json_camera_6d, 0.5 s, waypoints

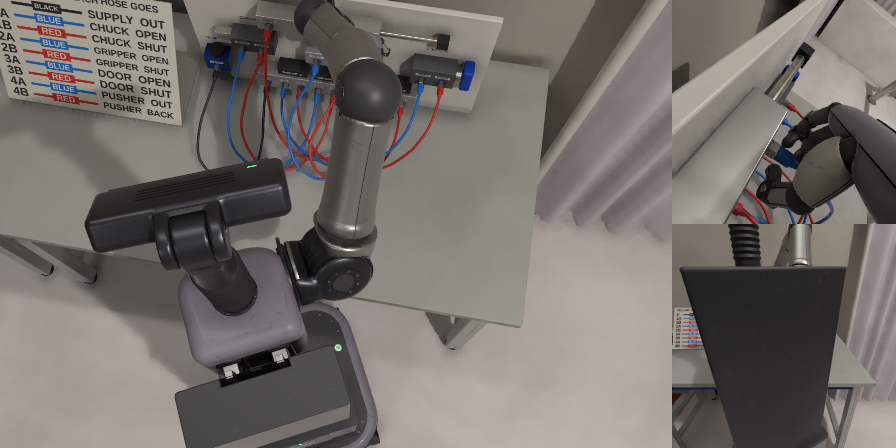R 53 -333 1373, -4 -1 100, 96 26 4, 12, tips 14 22 91, 14 57 91, 5 36 60, -8 34 54. Base. Camera 2281, -2 -30 -95
{"arm": {"position": [0.053, -0.333, 1.373], "rotation": [0.260, -0.966, 0.000, 0.965, 0.260, 0.044], "gripper": 0.012, "thumb": [0.014, 0.022, 0.091], "index": [0.014, 0.057, 0.091], "middle": [0.005, 0.036, 0.060], "ring": [-0.008, 0.034, 0.054]}, "base": [0.000, 0.000, 0.000]}

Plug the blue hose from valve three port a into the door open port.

{"arm": {"position": [0.052, -0.323, 1.354], "rotation": [0.172, -0.960, -0.220, 0.985, 0.171, 0.024], "gripper": 0.012, "thumb": [0.014, 0.022, 0.091], "index": [0.014, 0.057, 0.091], "middle": [0.005, 0.036, 0.062], "ring": [-0.008, 0.034, 0.055]}, "base": [0.000, 0.000, 0.000]}
